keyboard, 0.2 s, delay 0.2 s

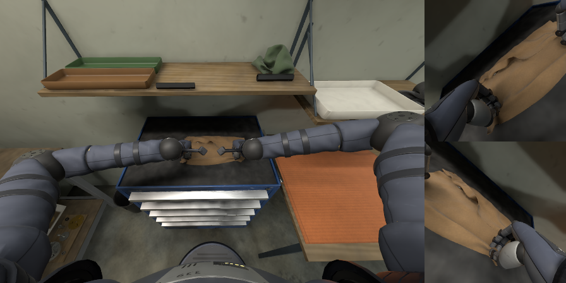R 111 552 389, -1 100 1, -6 -1 100, 0, tips 16 42 122, 21 57 125, 4 56 125, -12 52 122, -28 53 109. L -113 552 383, 0 100 -1, -5 -1 -100, 0, tips 14 -48 121, 20 -55 125, 4 -53 123, -13 -51 122, -28 -53 109. Base. Head 0 49. Camera 1526, 0 75 66, 100 0 0

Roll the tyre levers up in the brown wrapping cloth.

L> a2 r6 i1 q1
